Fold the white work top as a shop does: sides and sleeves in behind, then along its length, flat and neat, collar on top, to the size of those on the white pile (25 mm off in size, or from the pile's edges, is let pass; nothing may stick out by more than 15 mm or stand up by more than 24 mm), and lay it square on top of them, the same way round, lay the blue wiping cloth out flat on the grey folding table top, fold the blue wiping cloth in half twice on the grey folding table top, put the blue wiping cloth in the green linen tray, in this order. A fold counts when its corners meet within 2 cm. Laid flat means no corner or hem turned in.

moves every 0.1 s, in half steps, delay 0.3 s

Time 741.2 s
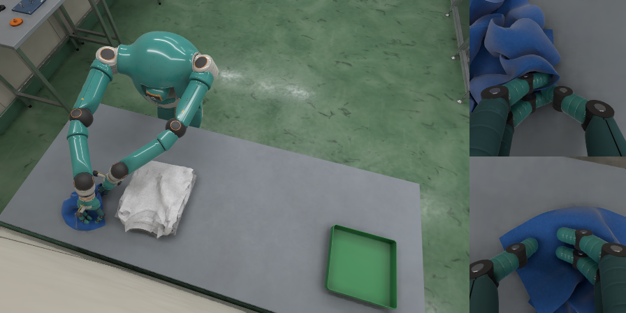C562 R336804327484588456401488512025t500479644i512521646m488521646e329742424 L341803366438579499516514598000t500501642i512495646m488499644e433751417

R503504498t500499501
R506504498499500503500t500501501i500496500m500494500
R506504498t500501501m500494500
R506504498502500503500t500502500m500496499
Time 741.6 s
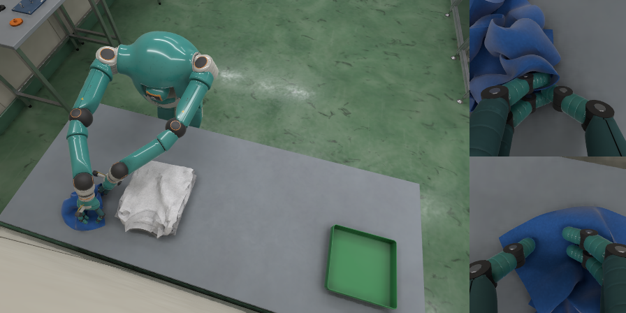C562 R336804327484588456401488512032t500477645i512524647m488528647e329742424 L341803366438579499516514598000t500501642i512495646m488499644e433751417

R506504498502500503500t500509498i500493498m500491498
R506504498501500504500t500515495i500488496m500487496
R504504499499500506500t500514494i500487496m500487496
R507502500501500504500t500511496i500490497m500489497
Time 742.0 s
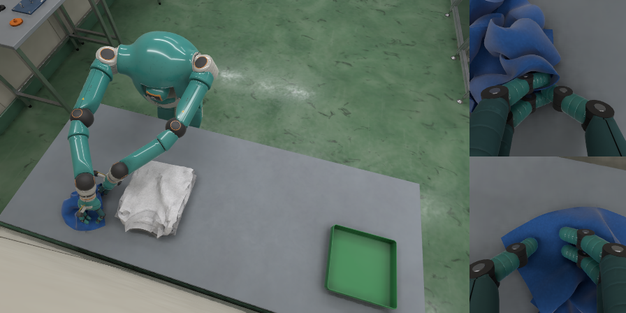C562 R337804326483588456402487512024t500480645i512521646m488523647e331742424 L341803366438579499516514598000t500501642i512495646m488499644e433751417

Ri500494499
R502500499t500487506i500508504m500507504
Rm500510505
Rm500511505
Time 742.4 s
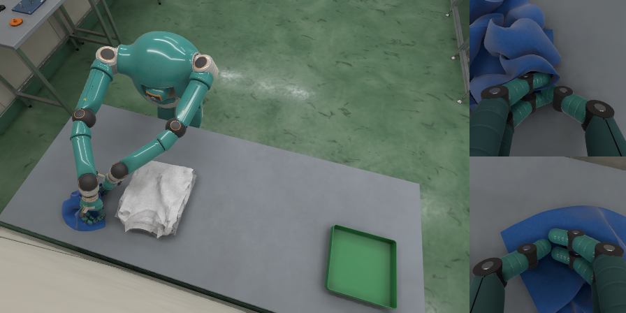C562 R338805326480588457402483512000t500496639i512508643m488510643e333742424 L341804366438579499516514598000t500501642i512495646m488499644e433751417

Rm500509504
hold
Rt500498501
R496504501499500498500t500495501i500503500m500508501
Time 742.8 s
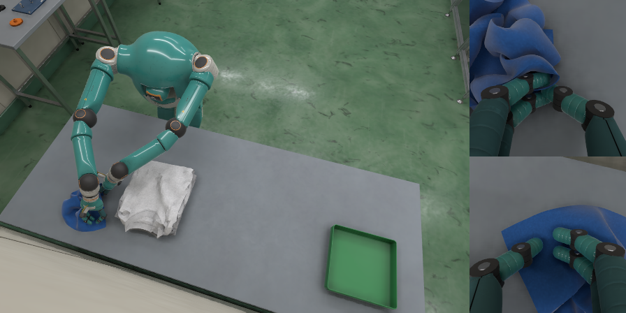C562 R339804326480588457402483512012t500485644i512515646m488515646e334742424 L341803366438579499516514598000t500501642i512495646m488499644e433751417

R493504500499500496500t500494501m500508501
R491504501499500491500t500492501i500505500m500509500
R491504501499500491500t500492501m500506500
R491504501499500491500t500490500i500506500m500507499
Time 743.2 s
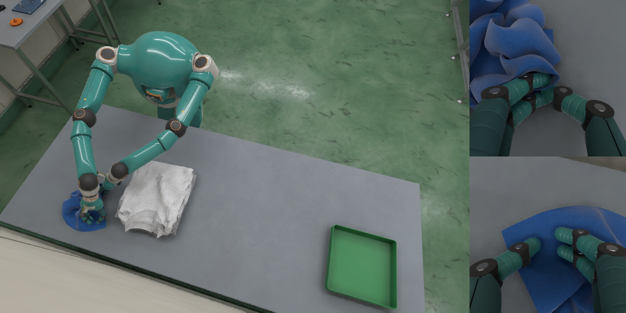C562 R339804326480588456402484512019t500482645i512517646m488520648e333742424 L341803366438579499516514598000t500501642i512495646m488499644e433751417

R491504501i500504500
R489504502501500497500t500491500i500506500m500507499
R491504501501500497500i500504500
R494504502t500494500i500504500m500505500
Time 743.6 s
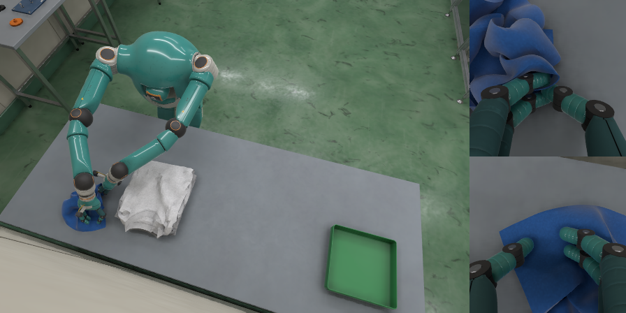C562 R337804326486588455401490512034t500474645i512522647m488527647e329742424 L341803366438579499516514598000t500501642i512495646m488499644e433751417

R496504501t500496500i500499500
R499504498501500504500t500506499i500494499m500495499
R502504499501500509500t500514497i500489497m500489498
R502506499502500511500t500519495i500487496m500485497
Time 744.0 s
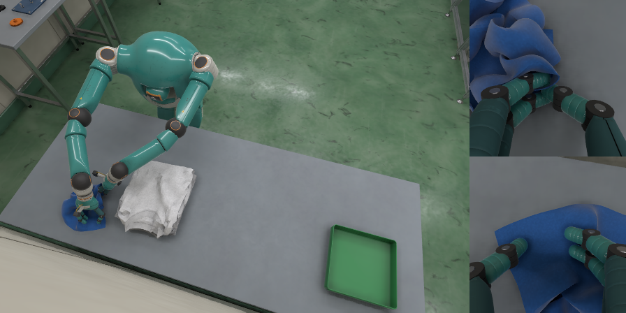C562 R336804327487589455401492512045t500468645i512527647m488533646e327742425 L341803366438579499516514598000t500501642i512495646m488499644e433751417

R499506498502500511500t500514497i500491498
R499502498501500509500t500505500i500496500m500495500
Rt500487504i500514503m500509503
Rm500512503
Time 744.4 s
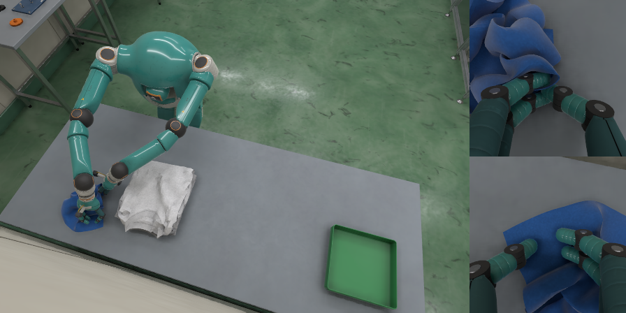C562 R336805326482588456402486512019t500482641i512515644m488521644e330743424 L341804366438579499516514598000t500501642i512495646m488499644e433751417

Rt500486503
Rt500488503m500503501
Rt500488503m500499500
Rt500488503
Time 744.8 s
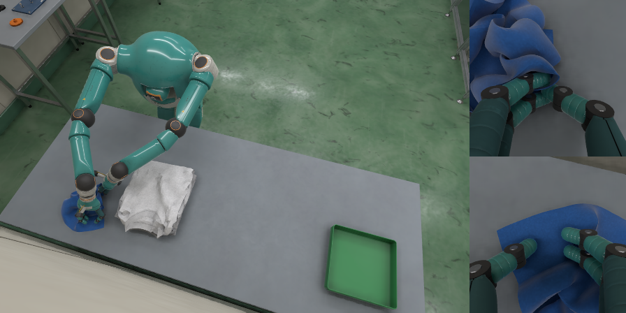C562 R335804326480588456402483512031t500478643i512525646m488528647e332742424 L341803366438579499516514598000t500501642i512495646m488499644e433751417

Rt500488503
hold
Rt500489502
hold
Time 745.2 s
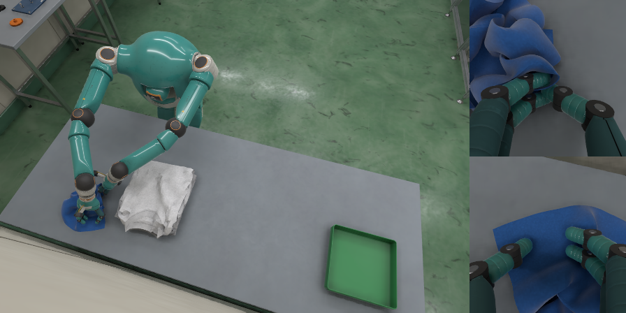C562 R335804326480588456402483512038t500473645i512528646m488528647e331742424 L341803366438579499516514598000t500501642i512495646m488499644e433751417

hold
R501500502499502496500t500490502
R498486504497508492500
R488466508494512487500
R482446512489516483500t500504499 L500498500
R472442519489514483500t500508499
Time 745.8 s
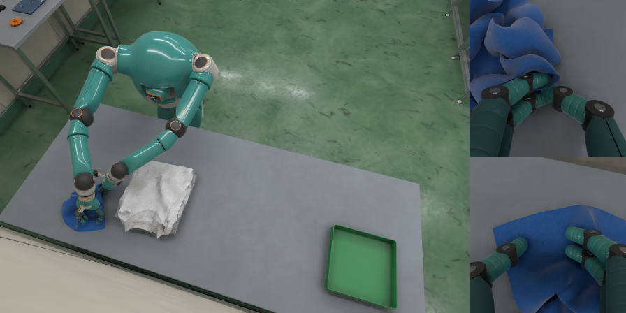C562 R335803327481588456402486513046t500465647i512528646m488528647e330742424 L341804366438579499516514598000t500501642i512495646m488499644e433751417

R468448521489508488500t500508499 L498498501
R462456526491502494500 L500496500
R459464532490498499500 L500494500
R453466534491496501500 L500494500
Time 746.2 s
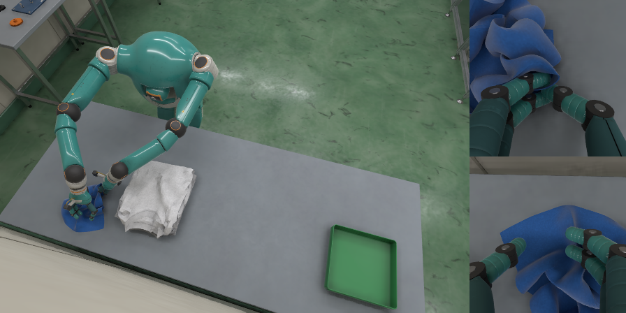C562 R331792330486586451403498524043t500468646i512528646m488528647e317737428 L341803366438579499516514598000t500501642i512495646m488499644e433751416

R451468535491494501500 L498494501
R450468534491494501500 L498494501
R451470535491494501500 L500494500
R451470535491496501500 L500494500
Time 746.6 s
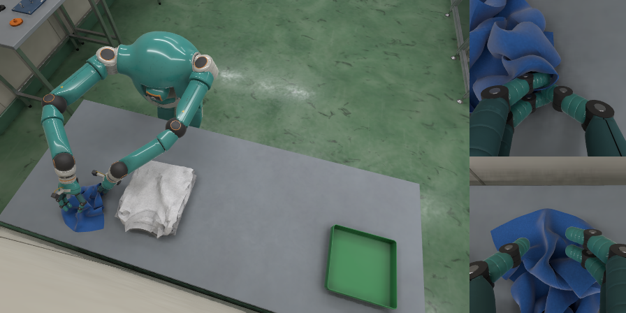C562 R322784336487582445403500522040t500471646i512528646m488528647e302733436 L341802366438579499516514598000t500501642i512495646m488499644e433750416

R450468534489496502500 L500494500
R451468535489494502500 L498490501
R452472540492494503500 L498486501
R456472542491492501500 L498478501506494501500
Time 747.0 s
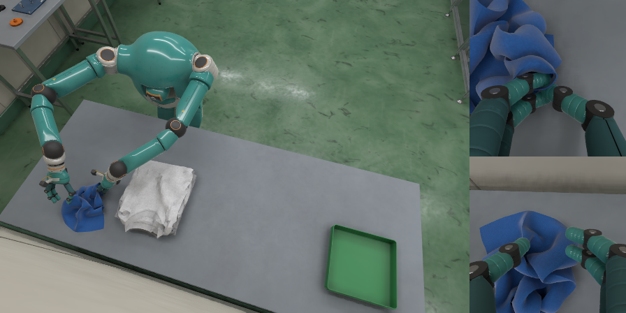C562 R311777343489578438402501519040t500471646i512528646m488528647e289729446 L341801366438579499516514598000t500501642i512495646m488499644e433750416

R459472547488490501500 L499468503511486505500
R463472552487488502500 L499460503512480507500
R466474554487488502500 L499456503514480507500
R466474554487488499500 L497452502514480507500
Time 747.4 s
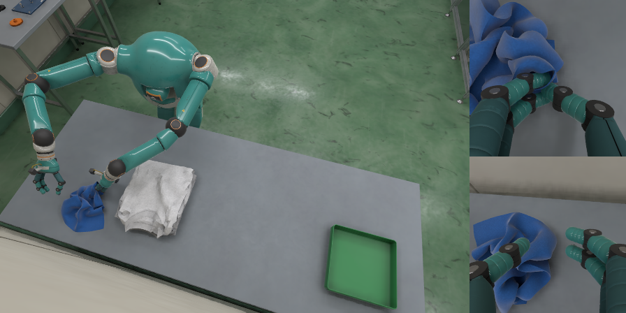C562 R301770352491573432401500513040t500471646i512528646m488528647e280726459 L341797367438578499513511599000t500501642i512495646m488499644e434748415

R465476555487488499500 L495450503514480507500
R465476555486486500500 L496450505514480507500
R468474556487486502500 L498452504514480507500
R474478547488490501500 L499460503512482507500
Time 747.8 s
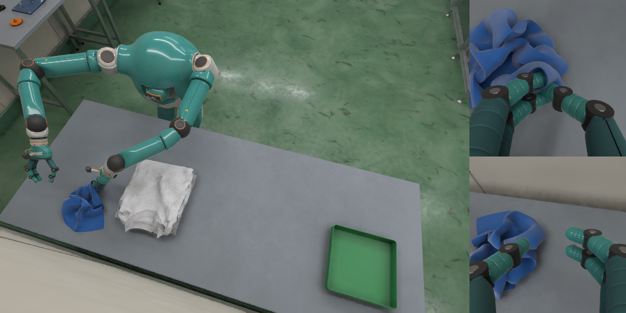C562 R294764363497565424400501505040t500471646i512528646m488528647e272721476 L340787367434575497497502600000t500501642i512495646m488499644e439746413

R481484532493492500500 L499470503511486505500
R488492518 L500484500
R494498506499498498500 Li500511495
L500500500
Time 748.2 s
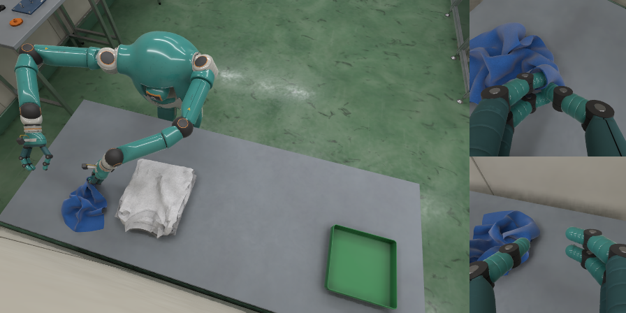C562 R287759374503558419400500496040t500471646i512528646m488528647e269714492 L340777368431572494483492598000t500501642i512495646m488499644e442742411

R500500500
hold
L500500500
hold
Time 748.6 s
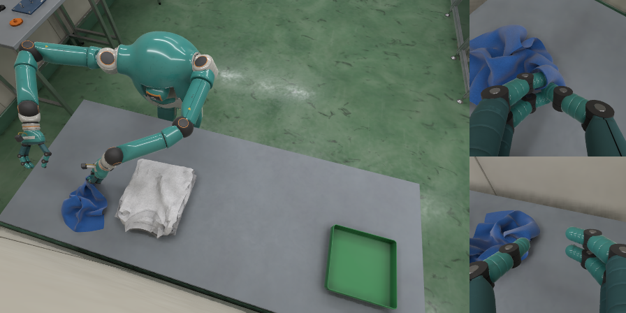C562 R286759375505557418400500494040t500471646i512528646m488528647e270713495 L340776368431572495482490598000t500501642i512495646m488499644e443741411

L500500500500498500500
hold
hold
hold
hold
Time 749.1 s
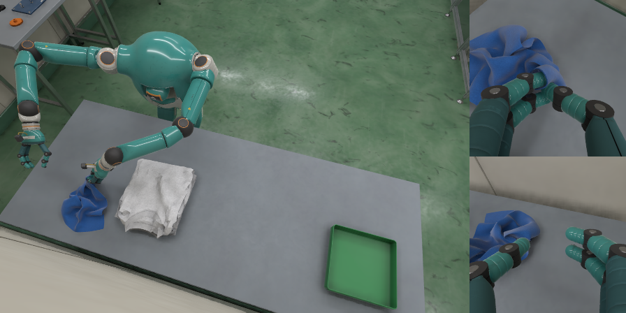C562 R286758375505557418400500495040t500471646i512528646m488528647e270713496 L340776368431572494481490598000t500501642i512495646m488499644e443741411

hold
L498484501499500503500
L495466503499498506500
L493446504496496508500
L492434506495494511500
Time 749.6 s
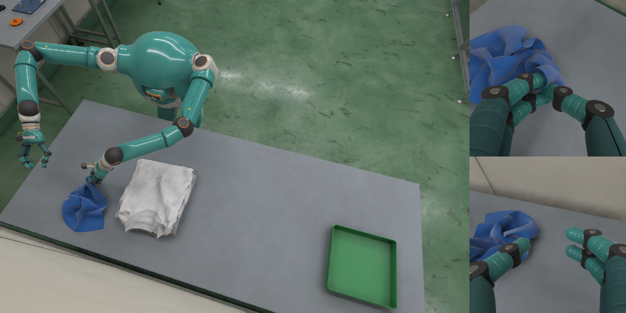C562 R286758375505557418400500495040t500471646i512528646m488528647e270713496 L340776368431572494481490598000t500501642i512495646m488499644e443741411

L490426507495494511500
L488424508496496512500
L487424506495496513500
L489424505496494512500
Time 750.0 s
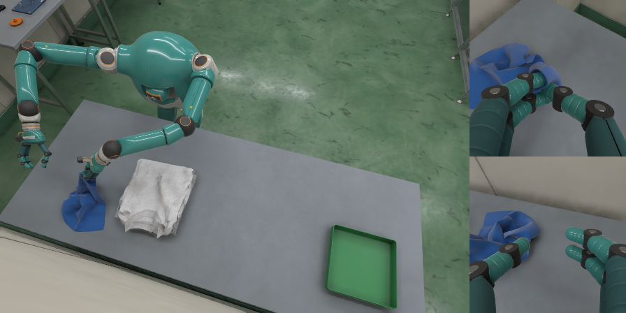C562 R286758375505557418400500494040t500471646i512528646m488528647e270713496 L338763369427567490479491597000t500501642i512495646m488499644e446737410

L492424506495494511500
L494424506493494512500
L497426509495496513500
L499426510495496513500
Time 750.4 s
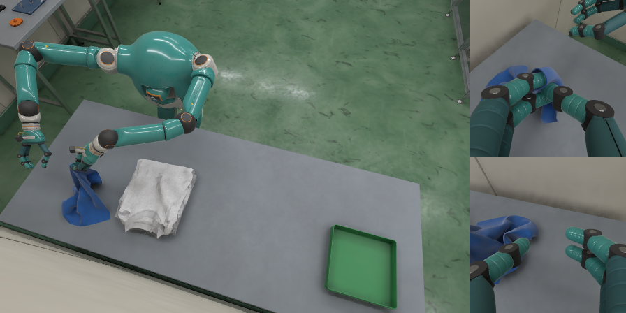C562 R286759375505557418400500495040t500471646i512528646m488528647e270713496 L335747370422560485475493597000t500501642i512495646m488499644e447731410

L501426509495494513500
L501426509492494513500
L503426508492494513500
L504426509493496514500
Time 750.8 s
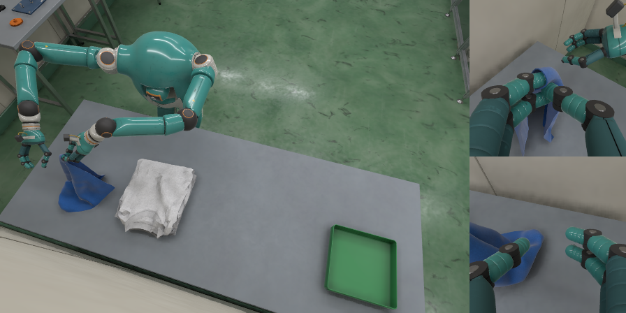C562 R286759375505557418400500494040t500471646i512528646m488528647e270713496 L335730372417552479472495596000t500501642i512495645m488499644e449725409

L504428509495496513500
L503426508493494512500
L502426511492494513500
L504424509493494514500
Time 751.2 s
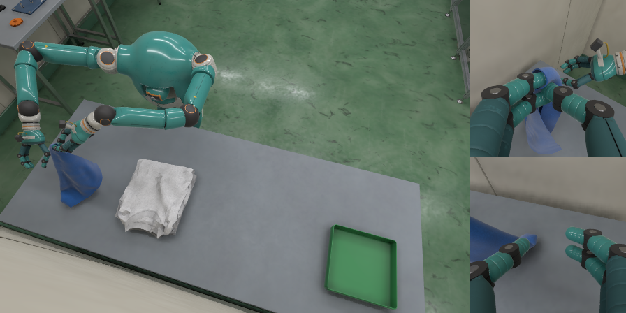C562 R286758375505557418400500495040t500471646i512528646m488528647e270713496 L335714374413542473469497595000t500501642i512495645m488499644e452719410

L504426507493494514500
L503426508493494512500
L506428508493494512500
L507424510495494513500
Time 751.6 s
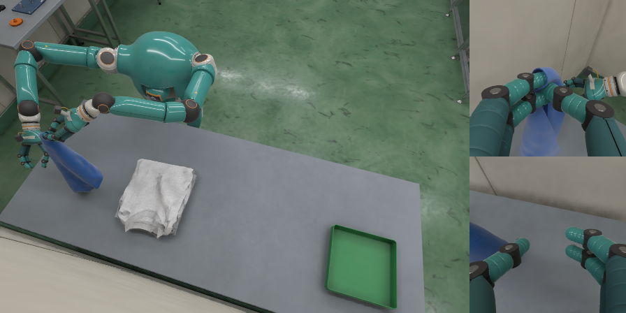C562 R286759375505557418400500495040t500471646i512528646m488528647e270713496 L336698375411532467465499594000t500501642i512495645m488499644e453713411

L508426509495494513500t500490495
L507426507495494513500
L507426507495494513500
L507426510493492512500m500507497
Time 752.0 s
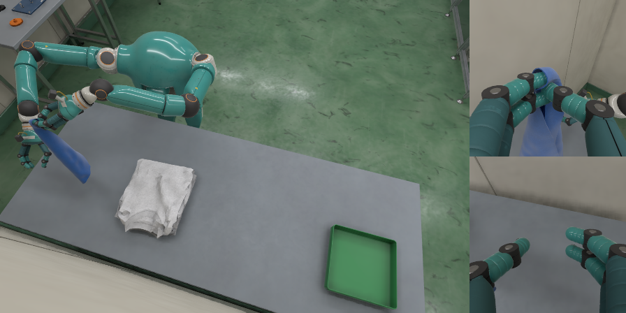C562 R286759375505557418400500495040t500471646i512528646m488528647e270713496 L337681377410522462461500592000t500501642i512496645m488499644e453707412

L507426510493492512500
R500500500 L506428508496494512500
L504442507497494509500
L503458505496496508500
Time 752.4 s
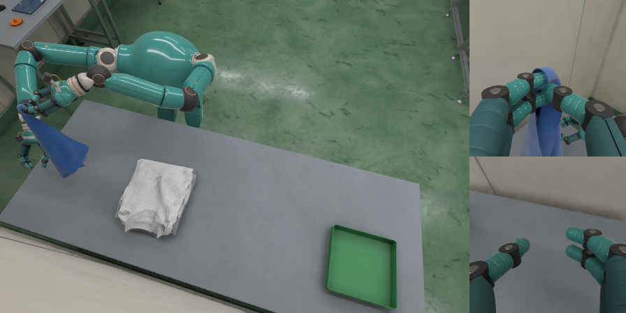C562 R286759375505557418400500495040t500471646i512528646m488528647e270713496 L339665379411512457456500590000t500501642i512496645m488499644e452700415

L501478502
hold
L500500500
hold
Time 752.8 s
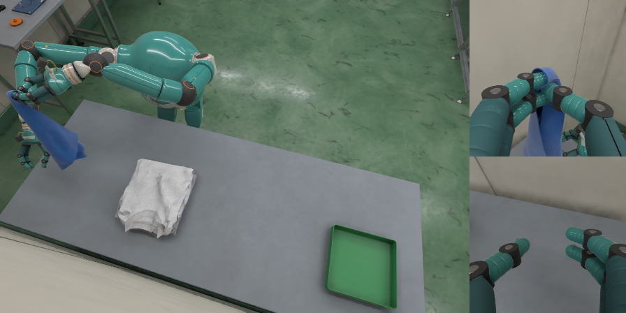C562 R286759375505557418400500495040t500471646i512528646m488528647e270713495 L340654380412505454453500588000t500501642i512496645m488499644e451695417

hold
hold
hold
hold
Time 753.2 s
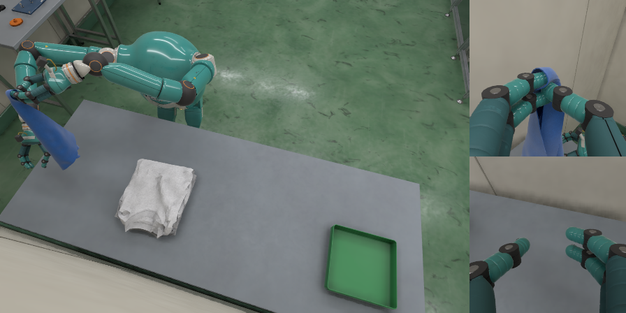C562 R286759375505557418400500495040t500471646i512528646m488528647e270713495 L340654380412505454453500589000t500501642i512496645m488499644e451695417

hold
hold
hold
hold
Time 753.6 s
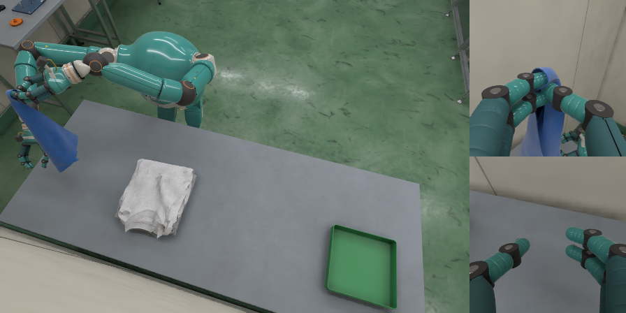C562 R286759375505557418400500495040t500471646i512528646m488528647e270713495 L340654380412505454453500589000t500501642i512496645m488499644e451695417

hold
hold
hold
hold
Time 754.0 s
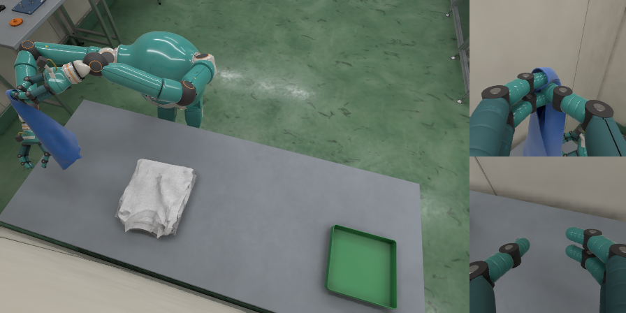C562 R286759375505557418400500495040t500471646i512528646m488528647e270713495 L340654380412505454453500589000t500501642i512496645m488499644e451695417

hold
hold
hold
hold
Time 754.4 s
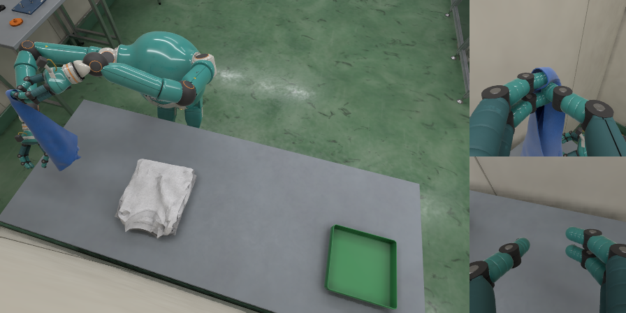C562 R286759375505557418400500495040t500471646i512528646m488528647e270713495 L340654380412505454453500589000t500501642i512496645m488499644e451695417

hold
hold
hold
hold
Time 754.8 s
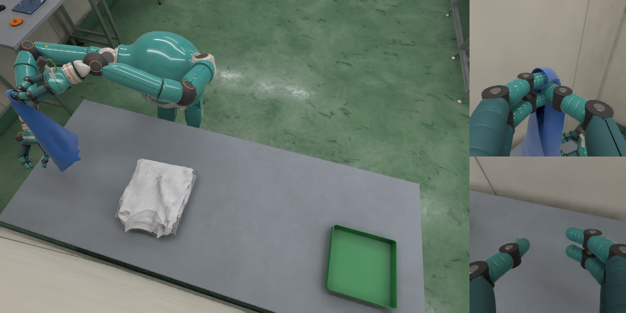C562 R286759375505557418400500495040t500471646i512528646m488528647e270713495 L340654380412505454453500589000t500501642i512496645m488499644e451695417

hold
hold
hold
hold
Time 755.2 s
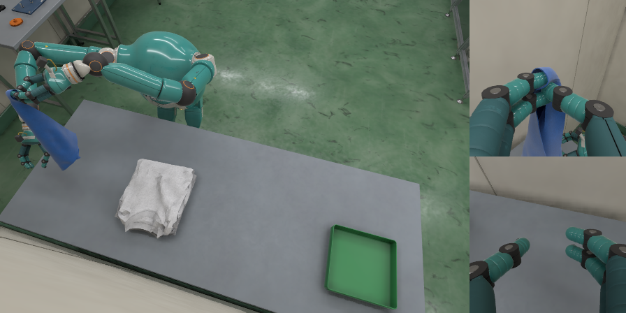C562 R286759375505557418400500495040t500471646i512528646m488528647e270713495 L340654380412505454453500589000t500501642i512496645m488499644e451695417

hold
hold
hold
hold
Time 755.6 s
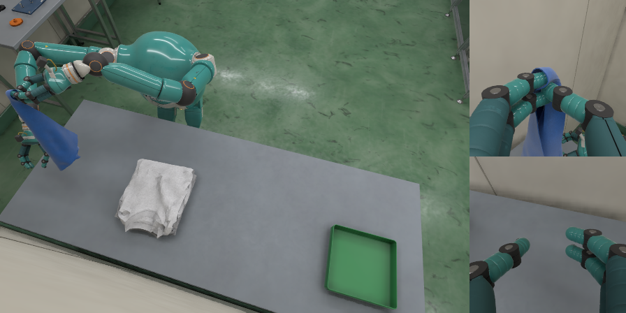C562 R286759375505557418400500495040t500471646i512528646m488528647e270713495 L340654380412505454453500589000t500501642i512496645m488499644e451695417

hold
hold
hold
hold
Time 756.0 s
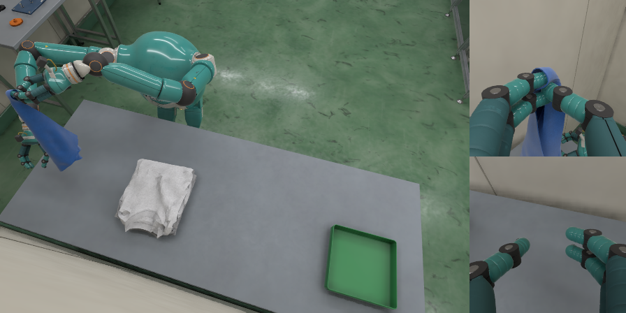C562 R286759375505557418400500495040t500471646i512528646m488528647e270713495 L340654380412505454453500589000t500501642i512496645m488499644e451695417

hold
hold
hold
hold
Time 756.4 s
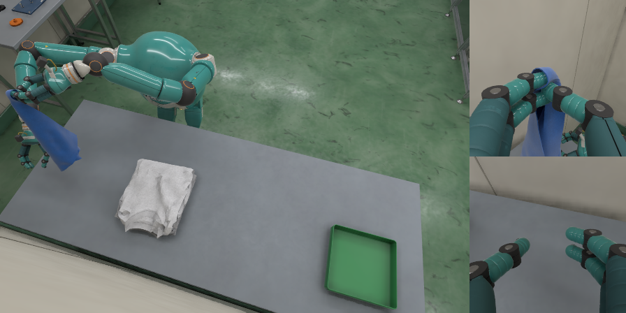C562 R286759375505557418400500495040t500471646i512528646m488528647e270713495 L340654380412505454453500589000t500501642i512496645m488499644e451695417

hold
hold
hold
hold
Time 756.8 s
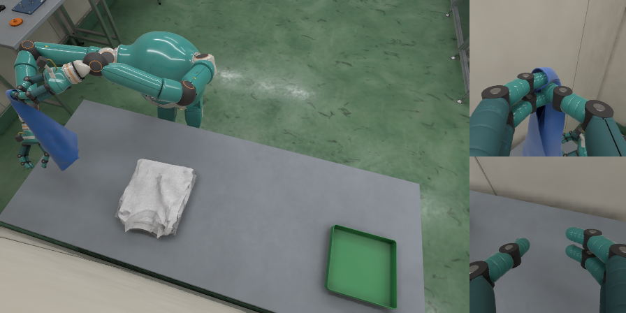C562 R286759375505557418400500495040t500471646i512528646m488528647e270713495 L340654380412505454453500589000t500501642i512496645m488499644e451695417

hold
hold
hold
hold
hold
